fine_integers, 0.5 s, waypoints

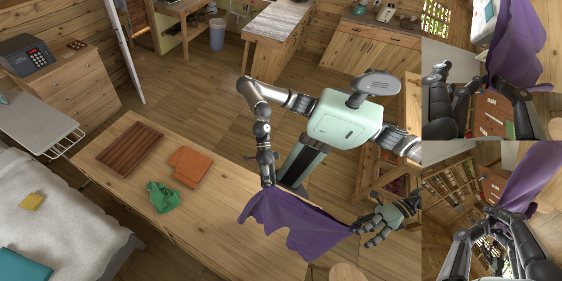R 654 -206 550, 63 53 -57, -67 0 -74, 0, tips 0 0 141, 23 -6 142, 0 14 151, -23 -8 141. L 652 133 553, 63 -53 -57, -67 1 -74, 0, tips 0 8 145, 23 -78 145, 0 -9 148, -23 -78 145. Base. Camera 1087 -245 1312, -52 -30 -80, -52 86 2
65403,-20590,55001,-17277,13401,-2418,0,0,-4,14140,2303,-605,14170,0,1387,15069,-2303,-790,14147,65207,13302,55350,-15953,20776,-13455,0,0,791,14542,2303,-7756,14480,0,-887,14824,-2303,-7752,14502,0,0,0

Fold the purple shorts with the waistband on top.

65376,-20622,55040,-17278,13396,-2427,0,0,1325,13305,2303,-613,14173,0,-1096,14013,-2303,-877,14088,65183,13310,55390,-15937,20774,-13435,0,0,-1552,13199,2303,-7823,14481,0,2844,12459,-2303,-7758,14496,-1,4,3
